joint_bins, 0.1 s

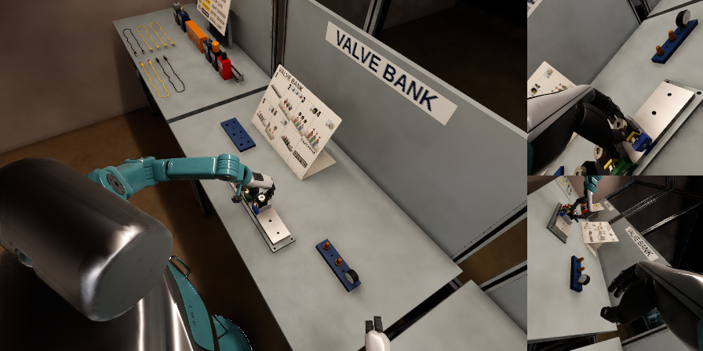R joints 7 28 8 111 71 -63 -60, 480 -259 173, 50 19 -85, 45 78 44, 30, tips 15 24 125, 24 69 125, 6 69 125. L joints 20 47 -28 115 32 -71 29, 459 270 107, 0 1 -100, -99 17 1, 17, tips 16 -29 124, 24 -61 125, 6 -62 125. Torso joints 409. Base. Camera 182 -229 977, 30 53 -79, 87 -49 0

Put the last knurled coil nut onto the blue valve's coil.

128 128 128 128 128 128 128 80 128 128 128 128 128 128 128 128 128 139 134 120 114 168 137 73 7 128 128 128 128 128 128 128 128 128 128 128 128 128
